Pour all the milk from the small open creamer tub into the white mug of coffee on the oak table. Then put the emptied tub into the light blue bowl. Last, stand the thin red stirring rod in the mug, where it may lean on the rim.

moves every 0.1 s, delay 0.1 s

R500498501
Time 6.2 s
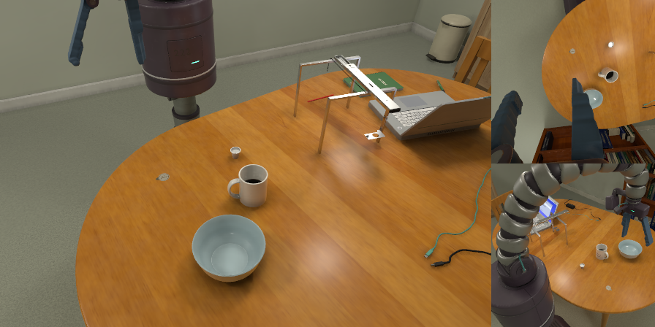C543 R440597434501600500592500539116e432493487

R501499501
R501504502e501505500
R501509502e501511500
R500513501e500517500
R500517501e500520500
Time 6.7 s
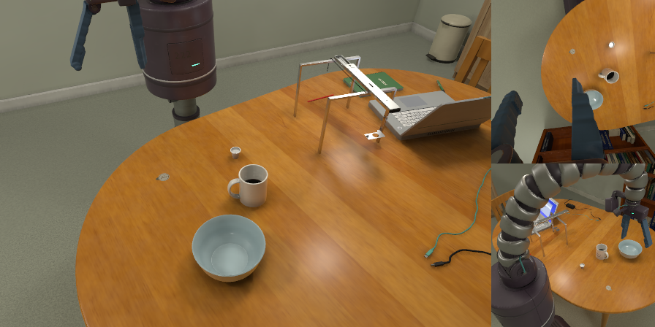C543 R441600434501600500592500539116e433496487

R500523502e500524499
R500525501e499525498
R500524501e500523498
R500521501e500522499
R500518501e500521500
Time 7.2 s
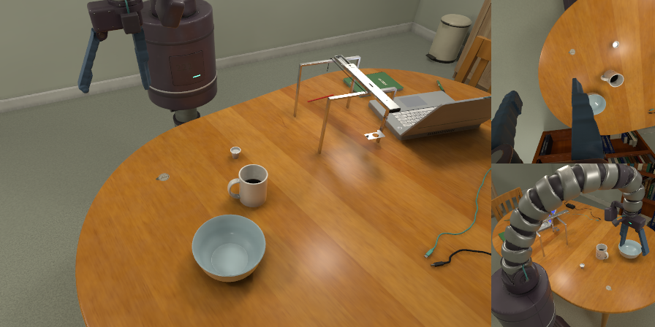C543 R440615434501600500592500539116e432510486

R501519501e500522500
R501518501e501521500
R501520501e500522500
R500519502e500521500
R500518502e500521500
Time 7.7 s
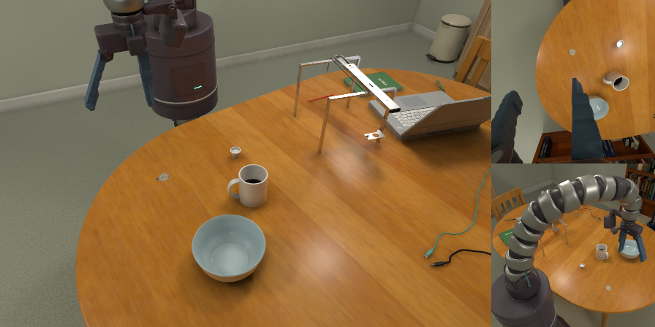C543 R441625434501600500592499539116e433520486

R500519501e500522500
R500521501e500523499
R500519501e500521499
R501517501e501520500
R501518501e501521500
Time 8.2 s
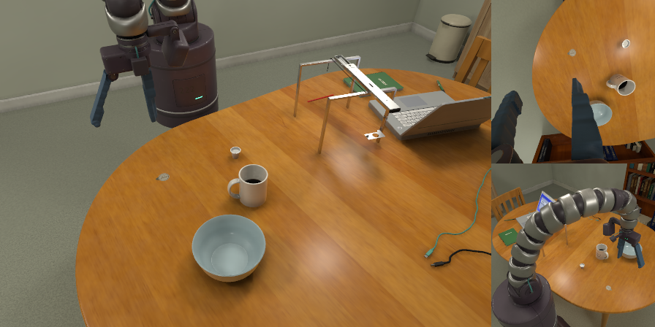C543 R440637434501600500592499539116e432532486

R500521502e500523499
R500519501e500521499
R501516501e501519500
R501517501e501520500
R500514501e501519501
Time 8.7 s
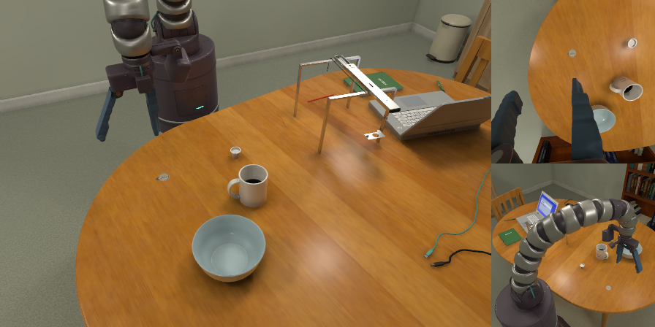C543 R440648434501600500592500539116e432543486

R500508501e500513501
R500503502
hold
hold
hold
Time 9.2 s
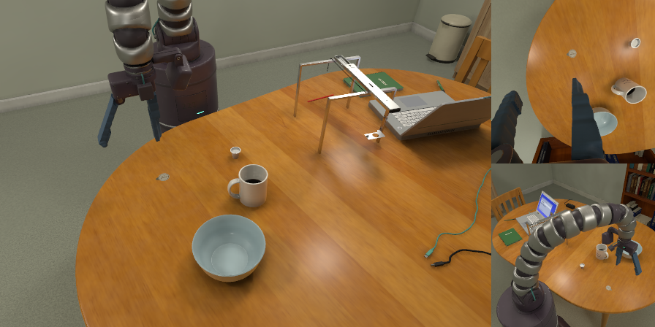C543 R440651434501600500592500539116e432548487

R503500502501502500460
R506502504502504499460
R510505507504507498460
R513508510506510498500
R517511512508513497500
R519512513510515496460
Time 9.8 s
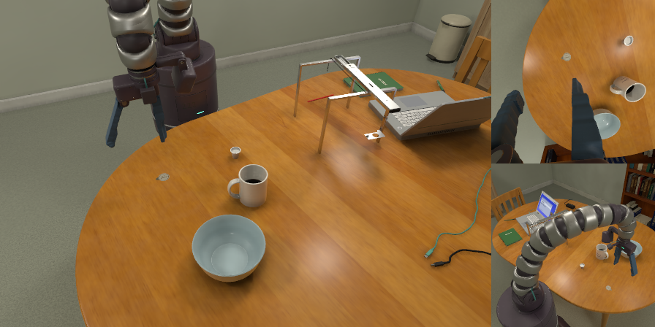C543 R444654436504600505596495529106e434550484

R520512513510516496475
R521512513510516496500
R521512514509516496500
R520512513509515496500
R521511513510515496500
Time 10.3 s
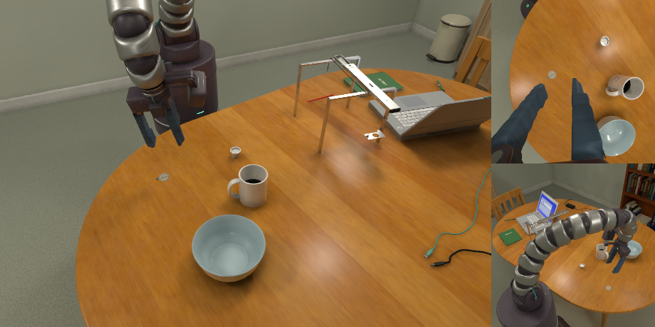C543 R455661443515597521599485497062e436559477

R520511512509515496500
R520511512509516496500
R521512513509516496500
R521512512509516496500
R520511512509516496500
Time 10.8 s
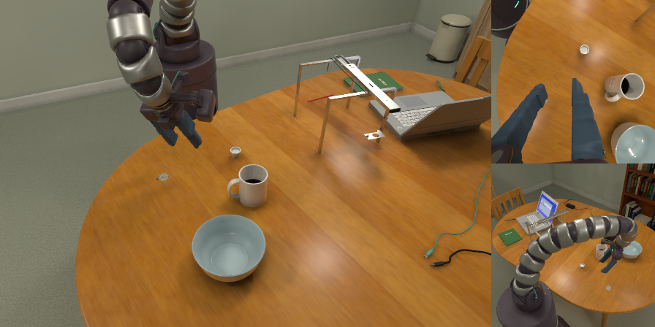C543 R467669449530590532592482465062e435568473

R520510512509515496500
R521510512509515496500
R521510512509516496500
R520510512509516496500
R520511511509516495500
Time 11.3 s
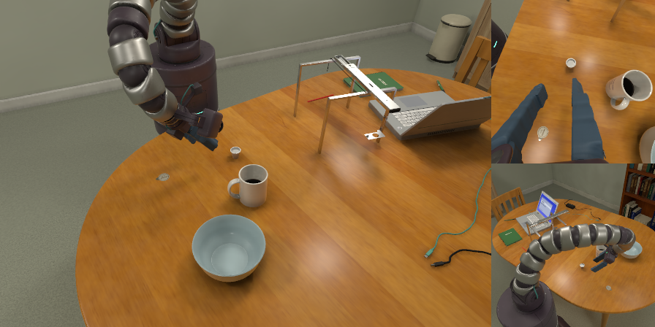C543 R479676456548580536573486433062e431579472

R520511511509516495500
R520510511509516496500
R520510510509516496500
R518509510508514496500
R515507509506512497500
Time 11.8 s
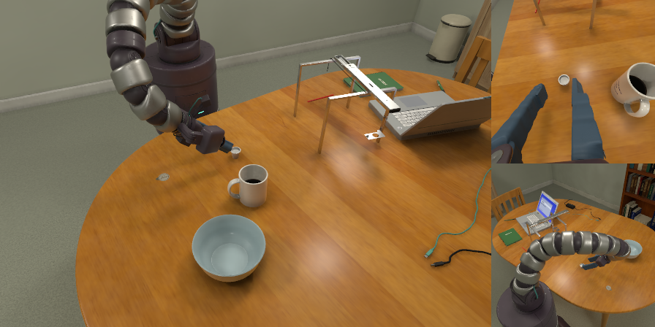C543 R490682461563570534552494415062e426587473

R510505505504509498500e492508501
R506503505503505498500e495505499
hold
hold
hold
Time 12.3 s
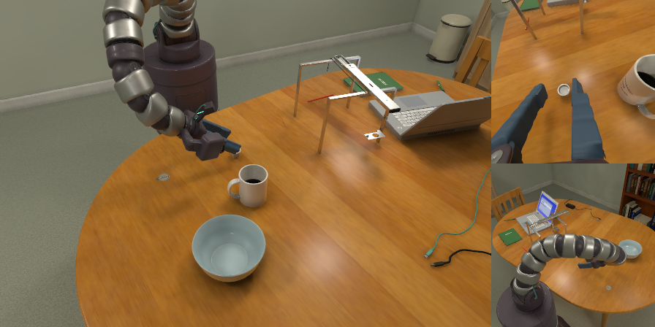C543 R495686464571564530539500408062e422591474

hold
R501499501
hold
R501498501
R501497502
hold
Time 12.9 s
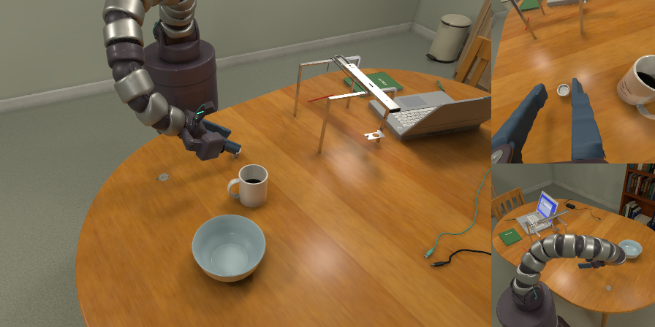C543 R495685464571564530539500408062e423591474

hold
hold
R502502503
R504505505
R506509508
R507513510
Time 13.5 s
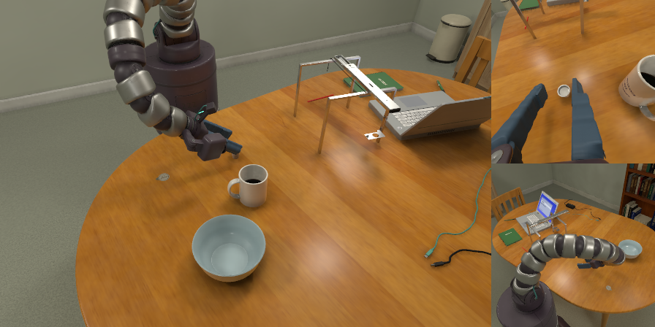C543 R496687465571564530539500408062e423592475

R508515510
R508515509
R506512507
R505508506
R503503504e502500497
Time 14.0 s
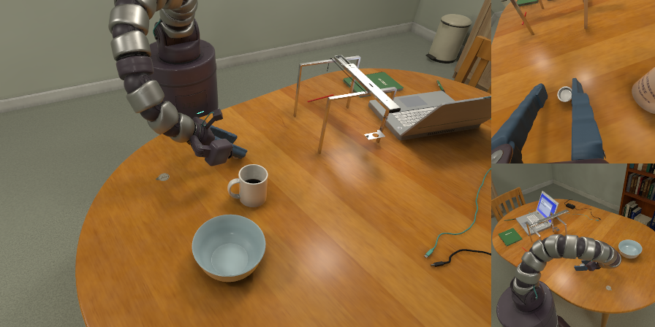C543 R500696469571564530539500408062e425598474

R501501503e501496495
Re500499499
hold
hold
hold
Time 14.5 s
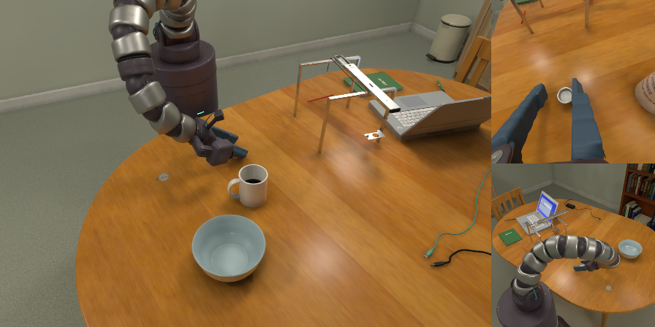C543 R500697470571564530539500408062e425598473

hold
hold
R500498501
hold
hold
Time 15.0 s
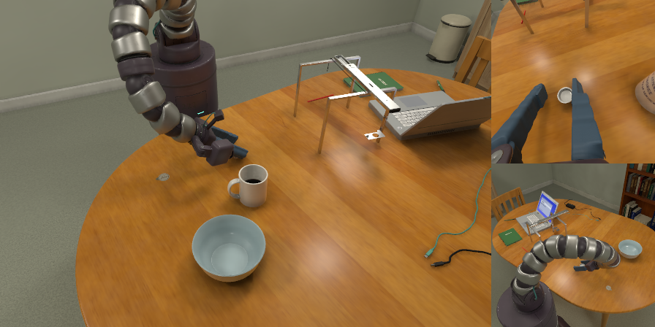C543 R500696470571564530539500408062e425598473

hold
R500498500500500500467
hold
R500499501
hold
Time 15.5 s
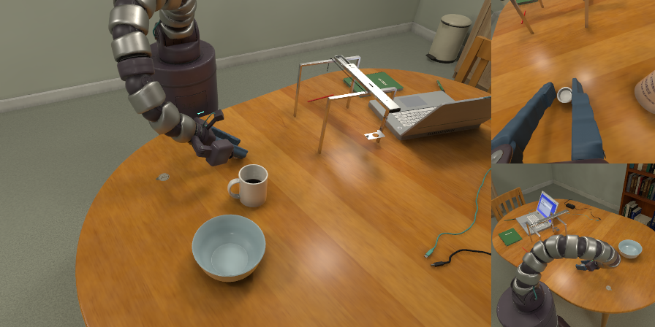C543 R500696470571564530539500408031e425598473

hold
hold
hold
R500498501
R500495501
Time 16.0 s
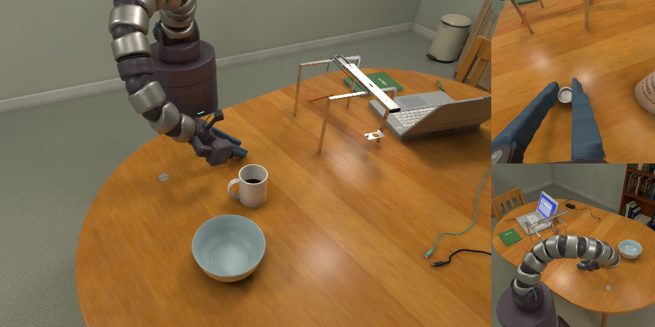C543 R500696470571564530539500408031e425598473

R500490500500501501500
R500483495499503501500
R499477488499505500500
R498474477500508500500
R496473465499511501500
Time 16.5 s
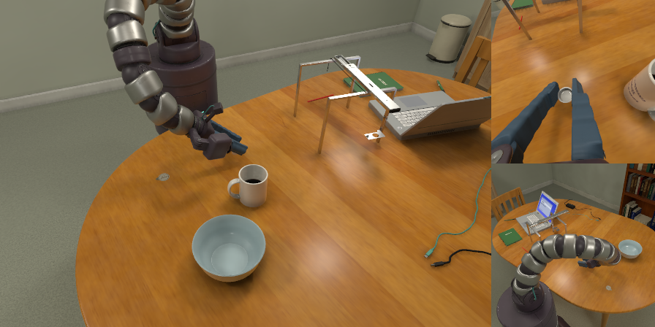C543 R500689466571565525534500406031e423592475

R496473456499513501500
R496476453499514501500
R495478450498514502500
R494478448498514502500
R495480453498514501500
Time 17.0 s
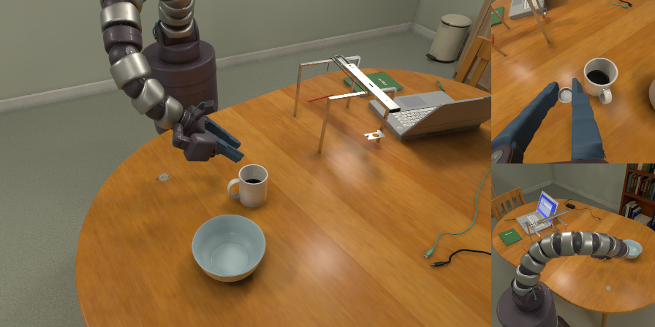C543 R497675440573568507510499401031e423583475

R496482457498513501500
R497485468498510501500
R498490479498507501500
R499494489
R501497496499502500500
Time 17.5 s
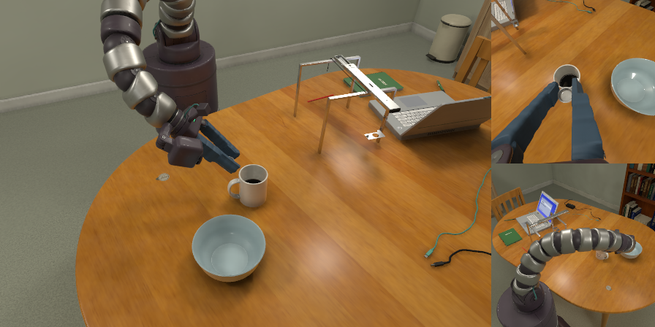C543 R494667421572569493492498400031e426579473

R501498500
hold
hold
hold
hold
